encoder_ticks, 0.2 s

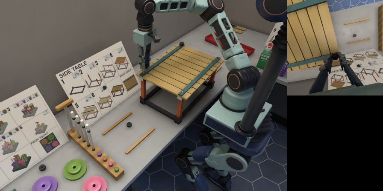R joints 26 52 101 91 -51 98 -112, 428 225 265, 0 0 -100, -6 100 0, 25. Torso joints 275. Base. Camera -172 908 880, 49 -55 -67, -75 -67 0
2345,2641,3198,3086,1466,3162,778,25,275,0,0,2048

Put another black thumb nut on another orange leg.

2339,2646,3184,3087,1455,3154,774,0,275,0,0,2048
